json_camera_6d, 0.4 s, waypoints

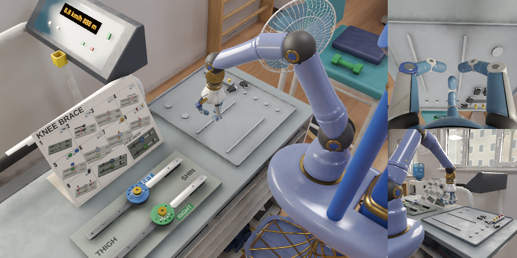R 72 -54 1497, -1 70 72, -34 -68 65, 25, tips 0 -21 132, 18 10 132, -17 10 132. Base. Camera 1138, 1 -69 -72
{"arm": {"position": [0.072, -0.054, 1.497], "rotation": [-0.940, 0.235, -0.247, -0.341, -0.677, 0.652], "gripper": 0.025, "thumb": [0.000, -0.021, 0.132], "index": [0.018, 0.010, 0.132], "middle": [-0.017, 0.010, 0.132]}, "base": [0.000, 0.000, 0.000]}

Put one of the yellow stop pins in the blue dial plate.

{"arm": {"position": [0.118, -0.152, 1.608], "rotation": [-0.805, 0.421, -0.419, -0.594, -0.584, 0.553], "gripper": 0.026, "thumb": [0.000, -0.020, 0.133], "index": [0.017, 0.010, 0.132], "middle": [-0.018, 0.010, 0.133]}, "base": [0.000, 0.000, 0.000]}
